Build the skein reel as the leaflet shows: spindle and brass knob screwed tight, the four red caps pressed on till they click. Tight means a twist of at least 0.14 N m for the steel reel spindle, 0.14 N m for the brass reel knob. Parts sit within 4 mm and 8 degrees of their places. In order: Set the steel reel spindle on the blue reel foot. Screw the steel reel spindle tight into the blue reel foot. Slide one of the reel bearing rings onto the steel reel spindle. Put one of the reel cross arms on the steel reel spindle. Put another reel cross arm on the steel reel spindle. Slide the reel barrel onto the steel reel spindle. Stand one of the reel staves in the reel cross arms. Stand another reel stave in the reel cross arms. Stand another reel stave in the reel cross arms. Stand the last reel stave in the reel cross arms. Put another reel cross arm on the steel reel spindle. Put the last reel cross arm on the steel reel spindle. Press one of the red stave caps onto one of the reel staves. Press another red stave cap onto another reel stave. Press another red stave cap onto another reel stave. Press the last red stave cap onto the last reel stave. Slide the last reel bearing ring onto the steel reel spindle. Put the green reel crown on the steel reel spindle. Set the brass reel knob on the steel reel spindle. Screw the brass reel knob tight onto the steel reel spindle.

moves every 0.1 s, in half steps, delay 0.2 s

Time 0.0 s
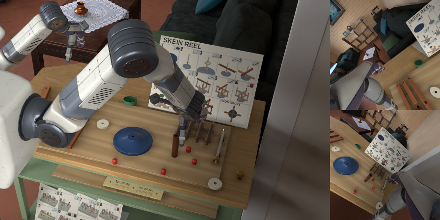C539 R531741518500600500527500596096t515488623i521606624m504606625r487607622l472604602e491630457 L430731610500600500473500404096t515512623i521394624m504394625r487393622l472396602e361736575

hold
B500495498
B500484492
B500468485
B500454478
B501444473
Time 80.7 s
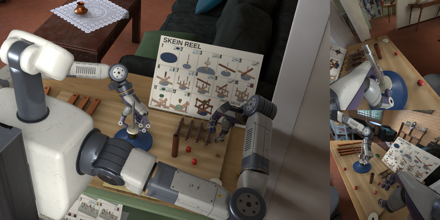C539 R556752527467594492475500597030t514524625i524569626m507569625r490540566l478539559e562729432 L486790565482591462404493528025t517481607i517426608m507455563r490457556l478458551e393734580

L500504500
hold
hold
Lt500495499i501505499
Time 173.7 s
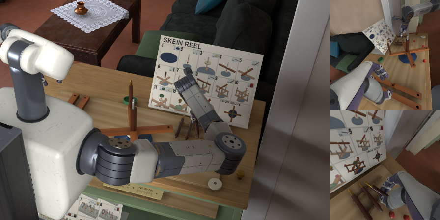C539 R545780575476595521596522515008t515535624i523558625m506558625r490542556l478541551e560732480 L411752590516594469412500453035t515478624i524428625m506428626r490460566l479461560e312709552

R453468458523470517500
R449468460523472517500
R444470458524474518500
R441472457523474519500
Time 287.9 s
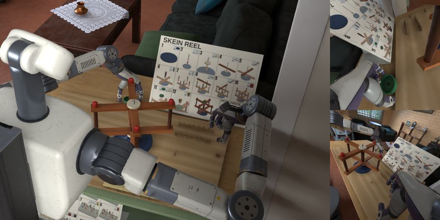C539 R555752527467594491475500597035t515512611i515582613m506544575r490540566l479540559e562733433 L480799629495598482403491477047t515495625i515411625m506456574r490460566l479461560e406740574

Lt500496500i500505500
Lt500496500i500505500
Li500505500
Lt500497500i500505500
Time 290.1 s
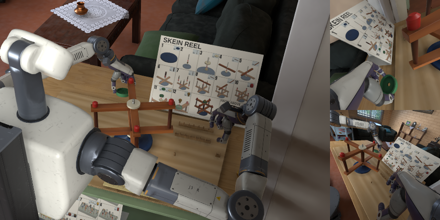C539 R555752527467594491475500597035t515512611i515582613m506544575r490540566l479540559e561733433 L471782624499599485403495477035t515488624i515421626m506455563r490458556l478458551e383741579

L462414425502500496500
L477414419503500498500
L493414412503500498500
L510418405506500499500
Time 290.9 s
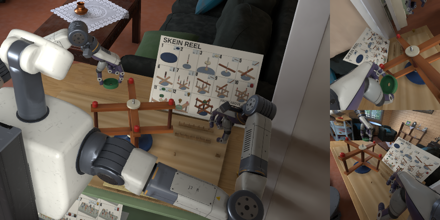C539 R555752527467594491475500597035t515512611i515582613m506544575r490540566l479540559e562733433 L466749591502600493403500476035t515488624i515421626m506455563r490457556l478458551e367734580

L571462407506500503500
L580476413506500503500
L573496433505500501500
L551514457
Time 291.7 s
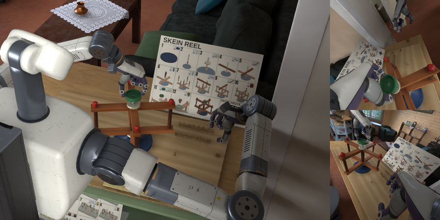C539 R555752527467594491475500597035t515512611i515582613m506544575r490540566l479540559e562733433 L487744567499600500403499476035t515488624i515421626m506455563r490457556l478458551e390728581

hold
L501508502501500497500
L501516502
L500522500
L498520501
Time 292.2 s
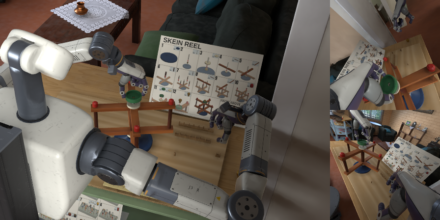C539 R555752527467594491475500597035t515512611i515582613m506544575r490540566l479540559e562733433 L487746567501600500403501476035t515488624i515421626m506455563r490457556l478458551e390730581

L498520501
L498518501
L500514500
hold
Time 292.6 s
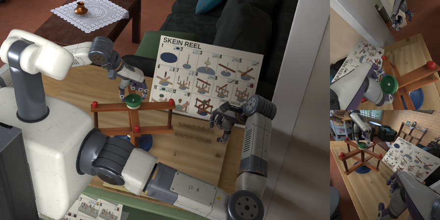C539 R555752527467594491475500597035t515512611i515582613m506544575r490540566l479540559e562733433 L487750567501600500403501476035t515488624i515421626m506455563r490457556l478458551e389732581

Lt502487499
hold
hold
Rt500499501i500501501
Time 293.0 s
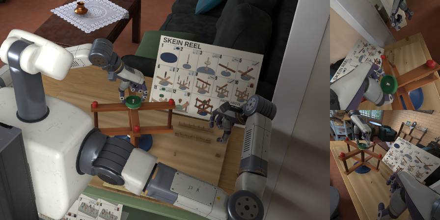C539 R555752527467594491475500597035t515512611i515582613m506544575r490540566l479540559e562733433 L487750567501600501403501476035t516488624i515421626m506455563r490457556l478458551e388733581

Rt501495506i501507507m500501511
Rt502487511i503515512m499514534
Rt500481510i505520509m499537546
Rt498482505i507514504m501557536
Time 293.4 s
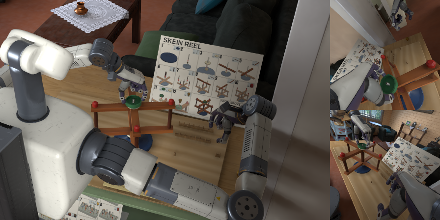C539 R555752527467594491475500597047t516506618i516591621m506545590r490540566l479540559e562733433 L487750567501600501403501476035t516488624i515421626m506455563r490457556l478458551e388733581

Rt502489501m501543516
Rt500496500i504502500m501525502
Rt500499500m500511499
hold
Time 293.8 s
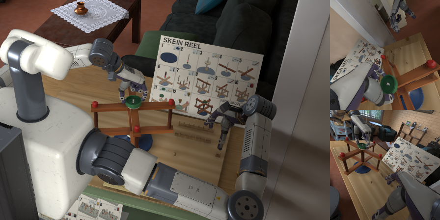C539 R555752527467594491475500597096t517488623i523605624m506600626r490540566l479540559e562733433 L487750567501600501403501476035t516488624i515421626m506455563r490457556l478458551e388733581

R507508501501500497500t499511501i500488501m500488500 Lt500494500i500506500
R522524502502498496500t499513501m500488500 Lt501500500i500501500
R539548503504494491500t500514501i500488500m500488500 L500492500t500502500i500498500
R559570506506488483500i500489500m500488500 L500476500t500504500i500496500
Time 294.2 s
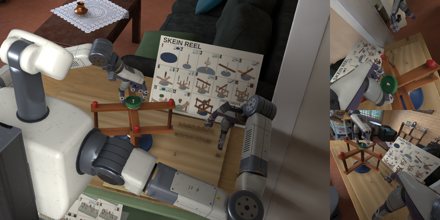C539 R557754527468594492474500597085t515495624i524595626m506595625r490540566l479540559e561734433 L487750567501600501403501476037t516489625i515420626m506455563r490457556l478458551e388733581

R569584504509482476500i500488500m500488500 L486464503499498498500t499507500i500491500m500501503r500501502l500501501
R574588501510480473500t500503498i500488500m500488500 L465460511494496497500t499505500m500501507r500504504l500500503
R572590498509480472500t499509499i500489500m500489500 L435464523485490495500t499502500i500496500m500502507r500501505l500501504
R572588498509480472500t500511500i500495500m500495500 L409466534477484492500m500500506r500501503l501503504
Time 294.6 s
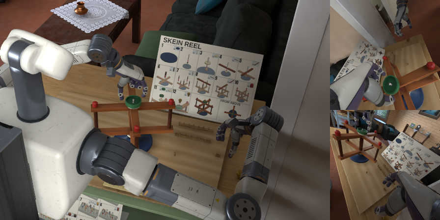C539 R570769528482598495464498593061t515505625i524581626m506581625r490540566l479540559e560740436 L484745567502600499403501474046t515495625i515412626m506456566r490458558l478459552e386730582

R564578498509482476500t500512500i500496500m500496500 L391474539471480489500t500499500m500500505r500499504l501502504e383508493
R547558498506486483500t500502500i500497500m500498500r500500499 L385484540469478490500l501501504
R527534499503490489500t500505499i500494499m500495499r500500498l500500498 L382496539469480490500r500499503
R511514499t500501500i500499500m500499500r500501500l500499500 L381506538474482492500r500500502
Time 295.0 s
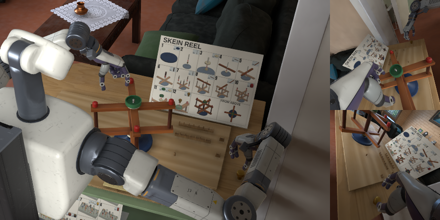C539 R583785527497600499453499588042t515517624i524574626m506574625r490540566l479540559e559745438 L465739574510598483407502462046t515495625i515411626m506457573r490459563l479461558e365732580

Rt500506500i500499500m500498500r500500499 L383514537480486493500
Rt500502500i500503500m501502500r500500501 L386520537484490496500r500501501
Rt500501500i500502500 L389526535490494499500r500501501
Rm500502500 L390534533496496500500
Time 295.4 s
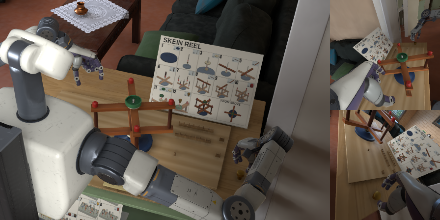C539 R585787527500600500451500587037t515520624i524572625m506572625r490540565l478539559e558746439 L442741581517594469412501453046t515495625i515411626m506457574r490459565l479461559e340735571

L393540531
L395542530502502503500
L410536528504504502500
L436526520504502502500
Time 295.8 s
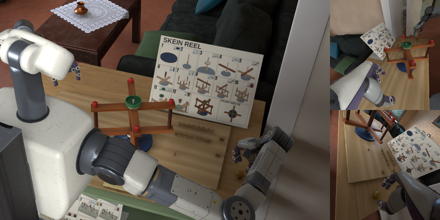C539 R585787527500600500451500587039t515520624i524574625m506574625r490540566l478539559e558746439 L420748587517593468413500451046t515495625i515411626m506457574r490460566l479461559e321732558

L461518513
L482508505501502502500
hold
hold
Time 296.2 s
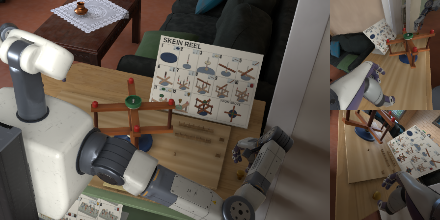C539 R585787527500600500451500587039t515520624i524574625m506574625r490540566l478539559e558746439 L411752590516594470412500452046t515495625i515411626m506457574r490460566l479461559e314729552

hold
R501514502502500499500
R503528501
R502538499
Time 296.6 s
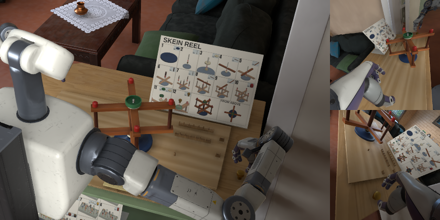C539 R585787527500600500451500587039t515520624i524574625m506574625r490540566l478539559e558746439 L411752590516594470412500453046t515495625i515411626m506457574r490460566l479461559e315729552

R501538497
R499536498
R499528498
R500516500
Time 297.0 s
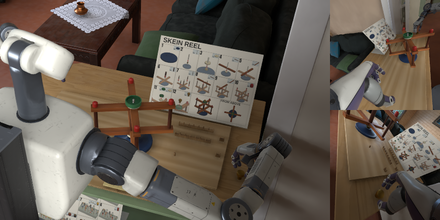C539 R585795527500600500451500587039t515520624i524574625m506574625r490540566l478539559e557749439 L411752590516594470412500453046t515495625i515411626m506457574r490460566l479461559e315729552

hold
hold
Rt500505500i500495500m500496500
hold
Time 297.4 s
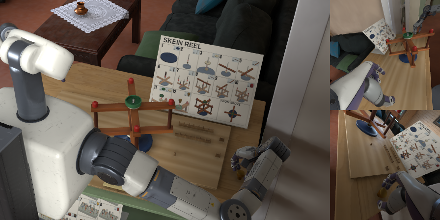C539 R585797527500600500451500587039t515520624i524574625m506574625r490540566l478539559e557750439 L411752590516594470412500453046t515495625i515411626m506457574r490460566l479461559e315729552

Ri500495500m500495500
Rt500503500i500495500m500496500
Rt500503500i500495500m500496500
Rt500503500i500495500m500496500
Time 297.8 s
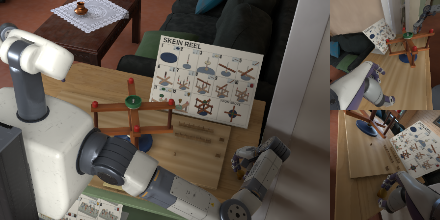C539 R585797527500600500451500587028t515525624i524568625m506568625r490540566l478539559e557750439 L411752590516594470412500453046t515495625i515411626m506457574r490460566l479461559e315729552

Rt500504500i500495500m500496500
Rt500499500i499500500m500495500
Rt500501500i500498500m501500500
Rt500508498i499495498m500498498r500500499l501501499
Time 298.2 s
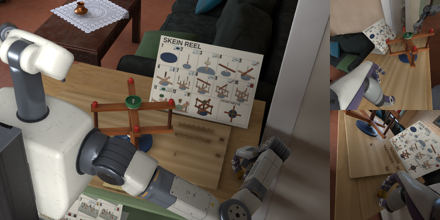C539 R585797527500600500451500587023t515526625i524565626m506564625r490540566l478539559e557750439 L411752590516594470412500453046t515495625i515411626m506457574r490460566l479461559e315729552

Rt501515496i499492498m500496498r500500497l501501497
Rt501515496i499492498m499494498
Ri499492498r500500497l501500497
Rm500494498r500500497
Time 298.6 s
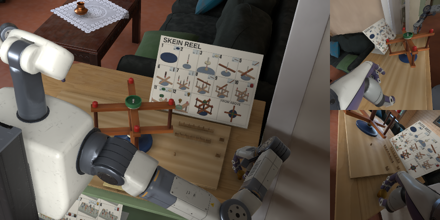C539 R585797527500600500451500587021t515528624i524564626m506564625r490540564l479540557e557750439 L411752590516594470412500453046t515495625i515411626m506457574r490460566l479461559e315729552

Rt502514496i498491497l500500498
Rm500494498r500500497l500500498
Rt503515496l500500498
Rr500501497l500501498
R498492501l500501498
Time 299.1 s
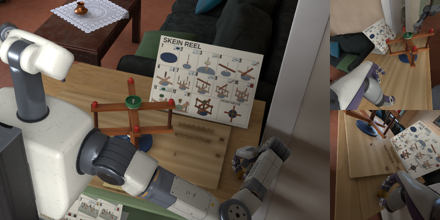C539 R585797527500600500451500587020t515528624i524563626m506563625r490540560l479539554e557750439 L411752590516594470412500453046t515495625i515411626m506457574r490460566l479461559e315729552

R493480504
R483468510497496499500r500501498l500501499
R470460517495486499500
R455452526492476498500t502517495i499490497m500493497r500501499l500501499 L500500500
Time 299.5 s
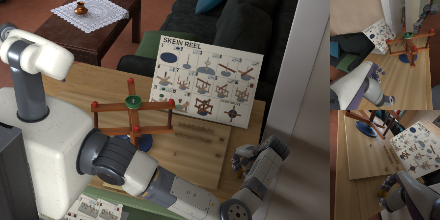C539 R583794528500600500450500587020t515528624i524563626m506563625r490541557l478541552e557749439 L411752590516594470412500453046t515495625i515411626m506457574r490460566l479461559e315729552

R438442533490468499500t502519495i498489497r499502499
R425434538487464498500t502519494
R419430539487462501500m500492497
R413428540487460501500i498488496
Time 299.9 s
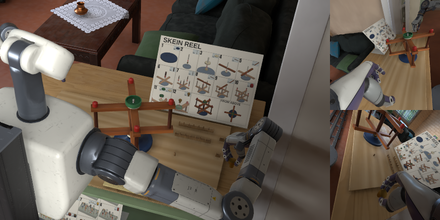C539 R572783534502600493434507575020t515529624i524564626m506563625r490543556l478542551e559747448 L411752590516594470412500453046t515495625i515411626m506457574r490460566l479461559e315729552

R413430540488462502500
R411430541489462501500e501480582
R411430541490464503500e505460578
R409430542491464505500e508444574
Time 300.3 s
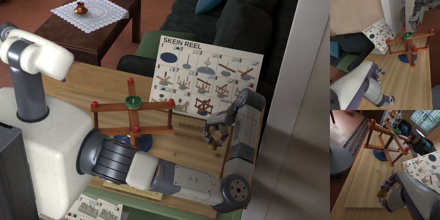C539 R555769541505599486417512554019t515529624i524563626m506563625r489543556l478542551e559745464 L411752590516594470412500453046t515495625i515411626m506457574r490460566l479461559e315729552

R409434542494464506500e505440573
R408438541495464507500e499440572
R404440538497466506500e491444574
R402440535498468508500e485450571
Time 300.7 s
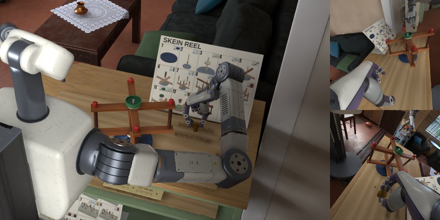C539 R537756549506598483406511531019t515529624i524563626m506563625r489543556l478542551e560734478 L411752590516594470412500453046t515495625i515411626m506457574r490460566l479461559e315729552

R401444533499468507500e481450571
R400448534502466508500e473460570
R399454537505466509500e463474576
R393460538508466509500e456484576
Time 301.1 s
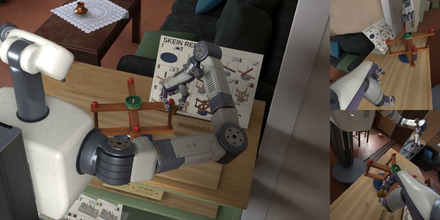C539 R518744556506598483401507509019t515529624i524563626m506563625r489543556l478542551e556724493 L411752590516594470412500453046t515495625i515411626m506457574r490460566l479461559e315729552

R391468535510468510500e453492571
R397476529515468510500e456496560
R413490524519472510500
R436506518517478506500
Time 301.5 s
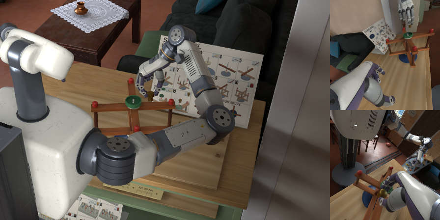C539 R496738564503600491401501486019t515529624i524563626m506563625r489543556l478542551e547722507 L411752590516594470412500453046t515495625i515411626m506457574r490460566l479461559e315729552

R462518510512488505500
R481520504
Rt504519494
hold
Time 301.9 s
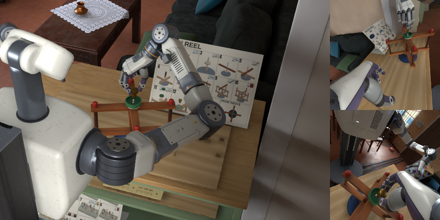C539 R487740566500600500403500476019t515529624i524563626m506563625r489543556l478542551e544724511 L411752590516594470412500453046t515495625i515411626m506457574r490460566l479461559e315729552

hold
hold
hold
R502500499
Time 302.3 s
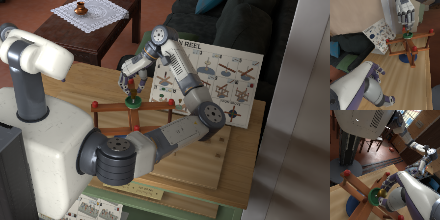C539 R487740566500600500403500476019t516529624i524563626m506563625r489543556l478542551e544725511 L411752590516594470412500453046t515495625i515411626m506457574r490460566l479461559e315729552

hold
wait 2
R500506500t502519494
R500512500
R500518500499498498500
